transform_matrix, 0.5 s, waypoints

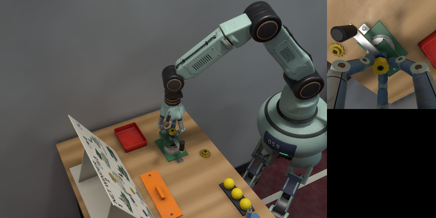R 385 -312 105, 0 1 -100, -10 -100 -1, 24, tips 0 -22 147, 14 12 146, -15 12 145. Base. Camera 1207 342 1118, -58 -49 -65, -65 76 0
matrix: 0.995 -0.099 0.003 0.385 -0.099 -0.995 0.008 -0.312 0.002 -0.008 -1.000 0.105; gripper: 0.024; thumb: 0.000 -0.022 0.147; index: 0.014 0.012 0.146; middle: -0.015 0.012 0.145
base: 0.000 0.000 0.000

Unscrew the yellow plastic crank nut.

matrix: 0.532 0.847 -0.004 0.386 0.847 -0.532 0.004 -0.311 0.002 -0.006 -1.000 0.105; gripper: 0.009; thumb: 0.000 -0.009 0.141; index: 0.009 -0.004 0.140; middle: -0.006 0.005 0.141
